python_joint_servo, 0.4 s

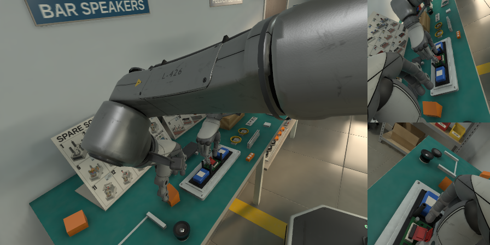R joints 82 16 -94 82 86 -30 3, 592 197 64, -7 4 -100, 17 98 2, 19, tips 15 26 134, 16 76 135, 7 47 80, -10 43 71. L joints 84 89 -96 88 144 -63 -81, 566 486 217, 0 0 -100, -21 98 0, 66, tips 12 -10 134, 26 -92 135, 7 -92 135, -11 -44 71. Torso joints 705. Base. Camera 347 744 565, 48 -73 -49, -86 -49 -11
right.servo_j([1.425, 0.282, -1.637, 1.438, 1.506, -0.515, 0.058])
right.gripper.move(0.019)
right.move_thumb(0.015, 0.026, 0.134)
right.move_index(0.016, 0.076, 0.135)
right.move_middle(0.007, 0.047, 0.080)
right.move_ring(-0.010, 0.043, 0.071)
left.servo_j([1.458, 1.561, -1.670, 1.543, 2.510, -1.094, -1.409])
left.gripper.move(0.066)
left.move_thumb(0.012, -0.010, 0.134)
left.move_index(0.026, -0.092, 0.135)
left.move_middle(0.007, -0.092, 0.135)
left.move_ring(-0.011, -0.044, 0.071)
torso.move(0.705)
base.move(0.000, 0.000, 0.000)

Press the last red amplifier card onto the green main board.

right.servo_j([1.423, 0.280, -1.642, 1.437, 1.494, -0.512, 0.066])
right.gripper.move(0.018)
right.move_thumb(0.015, 0.027, 0.134)
right.move_index(0.016, 0.075, 0.135)
right.move_middle(0.006, 0.047, 0.080)
